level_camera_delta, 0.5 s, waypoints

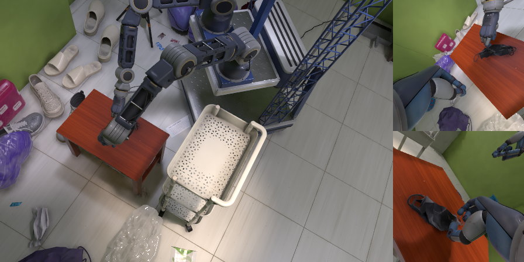R -144 1446 701, -5 97 -22, -20 -22 -95, 12, tips 14 22 91, 14 57 91, 6 37 62, -8 33 56. L -140 1271 496, 26 95 -15, 83 -30 -48, 0, tips 8 -36 104, 14 -41 105, 5 -37 56, -8 -36 49. Camera 1842, 14 90 41, 99 -16 0

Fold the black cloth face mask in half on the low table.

R518435431525500494499t500500500i500500500m500500500r500500500 L500500500t505491498i501507497m500500500r500500500
